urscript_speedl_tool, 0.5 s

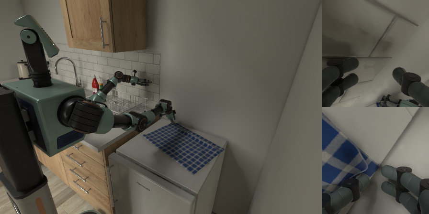R 112 648 1184, 31 80 51, -12 -50 86, 14, tips 0 -16 145, 12 15 146, -12 15 147. L -91 381 1312, 94 25 25, 34 -45 -83, 43, tips 0 31 145, 12 -29 147, -12 -30 147. Camera 683, 1 41 91, 100 -2 0

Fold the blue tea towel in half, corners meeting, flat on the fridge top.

speedl(in_tool([-0.029, 0.013, -0.102, 0.17, 0.10, -0.09]), a=5) # right
rq_move(212) # right
set_thumb([0.000, -0.008, 0.000]) # right
set_index([0.000, 0.007, 0.000]) # right
set_middle([0.000, 0.008, -0.001]) # right
speedl(in_tool([0.000, 0.000, 0.000, 0.00, 0.00, 0.00]), a=5) # left
rq_move(168) # left
set_thumb([0.000, 0.000, 0.000]) # left
set_index([0.000, 0.000, 0.000]) # left
set_middle([0.000, 0.000, 0.000]) # left
